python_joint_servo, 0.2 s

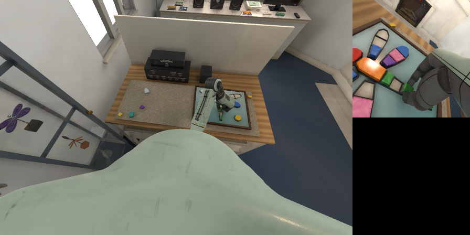R joints 16 22 99 -38 -107 62, 573 -258 47, 0 0 -100, -5 -100 0, 7, tips 20 38 148, 21 74 150, 8 54 76, -14 52 67. Torso joints 565. Camera 94 7 746, 47 5 -88, 12 -99 0
arm.servo_j([0.273, 0.378, 1.727, -0.660, -1.867, 1.076])
arm.gripper.move(0.007)
arm.move_thumb(0.020, 0.038, 0.148)
arm.move_index(0.021, 0.074, 0.150)
arm.move_middle(0.008, 0.054, 0.076)
arm.move_ring(-0.014, 0.052, 0.067)
torso.move(0.565)

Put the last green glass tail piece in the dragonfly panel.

arm.servo_j([0.273, 0.373, 1.718, -0.657, -1.855, 1.084])
arm.gripper.move(0.000)
arm.move_thumb(0.021, 0.047, 0.146)
arm.move_index(0.023, 0.065, 0.148)
